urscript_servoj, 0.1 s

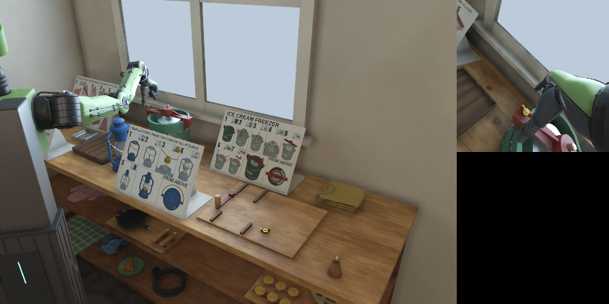R joints 68 21 42 -75 13, 737 -411 275, 0 0 -100, 87 -50 0, 68, tips 15 -10 124, 15 103 125, 6 43 74, -10 40 66. Torso joints 706. Base. Camera -1156 -500 918, 88 -15 -46, -17 -98 -2
servoj([1.1863, 0.3634, 0.7280, -1.3034, 0.2269])
rq_move(75)
set_thumb([0.015, -0.010, 0.124])
set_index([0.015, 0.103, 0.125])
set_middle([0.006, 0.043, 0.074])
set_ring([-0.010, 0.040, 0.066])
set_torso([0.706])
set_base([0.000, 0.000, 0.0000])

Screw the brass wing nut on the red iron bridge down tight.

servoj([1.1021, 0.3507, 0.9124, -1.4094, 0.2581])
rq_move(125)
set_thumb([0.015, 0.004, 0.125])
set_index([0.015, 0.091, 0.125])
set_ring([-0.010, 0.040, 0.067])
set_base([0.000, 0.000, -0.0001])
